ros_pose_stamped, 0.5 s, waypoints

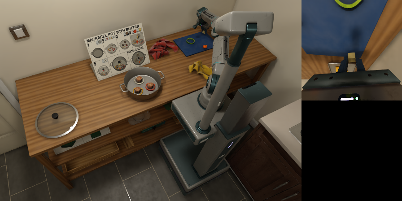R 712 -413 59, 10 -41 -91, 97 23 0, 23. Base. Camera -474 727 1207, 51 -28 -81, -44 -90 3
pose: {position: {x: 0.7123, y: -0.4133, z: 0.0585}, orientation: {x: 0.605, y: 0.766, z: -0.133, w: 0.170}}
gripper: {position: 0.0226}
base: {forward: 0.0000, left: 0.0000, turn_left: 0.000}

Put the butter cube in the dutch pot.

pose: {position: {x: 0.6732, y: -0.3640, z: 0.1305}, orientation: {x: 0.637, y: 0.741, z: -0.139, w: 0.163}}
gripper: {position: 0.0214}
